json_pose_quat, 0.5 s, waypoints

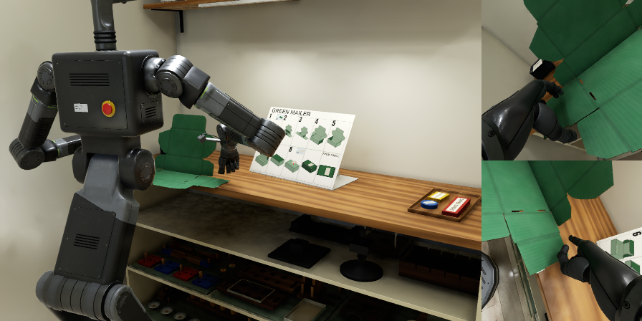R 392 -200 844, -15 -8 -99, 89 43 -17, 0, tips 38 83 86, 26 140 101, 6 40 64, -10 38 59, -22 37 54. L 429 247 845, 23 -5 -97, -95 22 -23, 84, tips 15 3 124, 24 -96 125, 6 -96 125, -10 -40 66, -21 -39 60. Base. Camera -1189 -927 1367, 89 37 -25, 38 -92 -3
{"right": {"position": [0.392, -0.200, 0.844], "rotation": [0.042, -0.528, -0.845, 0.074], "gripper": 0.000, "thumb": [0.038, 0.083, 0.086], "index": [0.026, 0.140, 0.101], "middle": [0.006, 0.040, 0.064], "ring": [-0.010, 0.038, 0.059], "little": [-0.022, 0.037, 0.054]}, "left": {"position": [0.429, 0.247, 0.845], "rotation": [0.075, -0.619, 0.776, -0.091], "gripper": 0.084, "thumb": [0.015, 0.003, 0.124], "index": [0.024, -0.096, 0.125], "middle": [0.006, -0.096, 0.125], "ring": [-0.010, -0.040, 0.066], "little": [-0.021, -0.039, 0.060]}, "base": [0.000, 0.000, 0.000]}

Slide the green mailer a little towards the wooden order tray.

{"right": {"position": [0.381, -0.199, 0.827], "rotation": [0.041, -0.528, -0.845, 0.074], "thumb": [0.037, 0.083, 0.086], "index": [0.026, 0.142, 0.098]}, "left": {"position": [0.437, 0.237, 0.835], "index": [0.024, -0.097, 0.125], "middle": [0.006, -0.097, 0.125]}}
